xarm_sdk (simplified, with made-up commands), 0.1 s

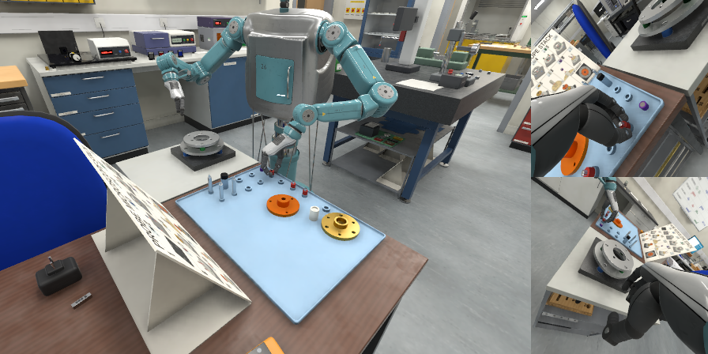R 461 -260 114, 0 1 -100, 53 85 0, 30, tips 16 16 107, 16 78 108, 6 44 74. L 488 241 29, 1 0 -100, -90 44 0, 11, tips 16 -33 124, 24 -60 125, 6 -58 125. Base. Camera 1172 682 514, -70 -48 -53, -58 81 3
right.set_servo_cartesian([461.3, -260.3, 114.2, 179.8, -0.2, 148.2])
right.set_gripper_position(261)
right.move_thumb(15.8, 16.2, 106.9)
right.move_index(16.1, 77.9, 107.6)
right.move_middle(6.1, 43.7, 74.3)
left.set_servo_cartesian([488.3, 240.9, 29.2, -179.7, 0.3, -116.4])
left.set_gripper_position(98)
left.move_thumb(15.6, -33.2, 124.5)
left.move_index(23.5, -60.1, 125.4)
left.move_middle(5.9, -58.5, 125.5)
base.move(0.0, 0.0, 0.0)

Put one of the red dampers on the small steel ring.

right.set_gripper_position(264)
right.move_thumb(15.7, 16.2, 106.9)
right.move_index(16.1, 77.8, 107.7)
right.move_middle(6.2, 43.7, 74.4)
left.set_gripper_position(0)
left.move_thumb(15.0, -34.5, 124.4)
left.move_index(23.5, -57.1, 124.9)
left.move_middle(5.9, -55.5, 125.0)
